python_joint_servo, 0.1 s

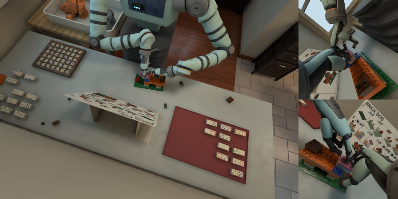R joints 45 9 -76 119 52 -137 144, 292 78 832, 0 13 -99, 100 3 1, 24, tips 14 14 91, 13 64 91, 6 36 62. L joints 8 53 -26 129 94 -66 -22, 305 144 833, 3 -21 -98, -16 96 -21, 0, tips 28 -66 80, 24 -95 101, 5 -34 53. Torso joints 249. Base. Camera 777 199 1597, -39 -6 -92, -30 95 6
right.servo_j([0.779, 0.163, -1.335, 2.071, 0.907, -2.388, 2.507])
right.gripper.move(0.024)
right.move_thumb(0.014, 0.014, 0.091)
right.move_index(0.013, 0.064, 0.091)
right.move_middle(0.006, 0.036, 0.062)
left.servo_j([0.142, 0.925, -0.456, 2.243, 1.647, -1.153, -0.388])
left.gripper.move(0.000)
left.move_thumb(0.028, -0.066, 0.080)
left.move_index(0.024, -0.095, 0.101)
left.move_middle(0.005, -0.034, 0.053)
torso.move(0.249)
base.move(0.000, 0.000, 0.000)

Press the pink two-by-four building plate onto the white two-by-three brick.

right.servo_j([0.780, 0.165, -1.333, 2.068, 0.911, -2.381, 2.503])
right.gripper.move(0.025)
right.move_thumb(0.013, 0.014, 0.091)
right.move_index(0.012, 0.065, 0.093)
left.servo_j([0.155, 0.920, -0.476, 2.240, 1.607, -1.172, -0.356])
left.move_thumb(0.027, -0.066, 0.080)
left.move_index(0.022, -0.080, 0.105)
